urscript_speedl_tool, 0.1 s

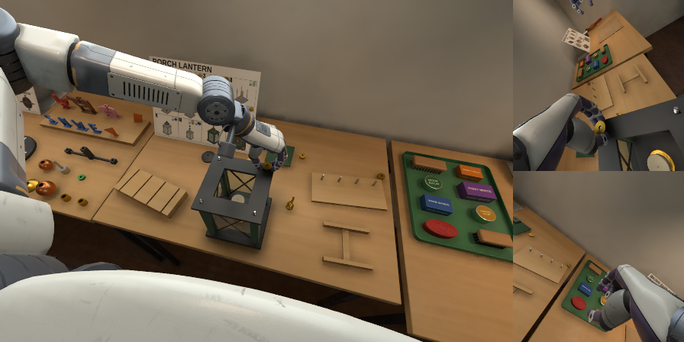R 482 347 187, 0 100 0, 26 0 97, 22, tips 15 21 124, 15 73 125, 6 43 74, -10 40 66, -21 40 59. L 26 470 346, -1 100 1, -100 -1 -6, 18, tips 17 -30 124, 23 -63 125, 6 -63 125, -10 -41 57, -21 -40 52. Base. Head 14 55. Camera 1454, 0 82 57, 100 0 0

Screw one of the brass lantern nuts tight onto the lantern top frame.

speedl(in_tool([0.000, 0.000, 0.000, 0.00, 0.00, 0.00]), a=5) # right
rq_move(196) # right
set_thumb([0.000, 0.000, 0.000]) # right
set_index([0.000, 0.000, 0.000]) # right
set_middle([0.000, 0.000, 0.000]) # right
set_ring([0.000, 0.000, 0.000]) # right
set_little([0.000, 0.000, 0.000]) # right
speedl(in_tool([0.003, -0.003, -0.001, 0.02, -0.01, 1.12]), a=5) # left
rq_move(248) # left
set_thumb([-0.010, 0.016, 0.003]) # left
set_index([0.004, -0.010, 0.000]) # left
set_middle([0.000, 0.000, 0.000]) # left
set_ring([0.000, 0.000, 0.000]) # left
set_little([0.000, 0.000, 0.000]) # left
set_base([0.000, 0.000, 0.00])
set_head([0.00, 0.00])
